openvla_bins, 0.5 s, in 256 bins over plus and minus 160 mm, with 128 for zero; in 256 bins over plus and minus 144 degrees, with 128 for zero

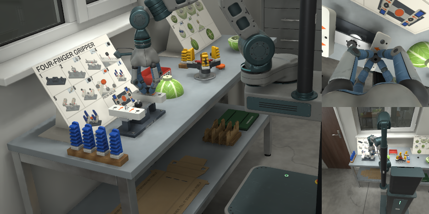R -47 -70 1675, 10 91 41, 77 -33 54, 21, tips 0 -19 157, 21 0 157, 0 20 157, -20 0 157. Base. Camera 706, -9 -91 -40

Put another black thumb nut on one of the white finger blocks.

128 128 128 128 128 128 48 128 118 131 141 128 133 128 142 133 114 128 133 128 128 128
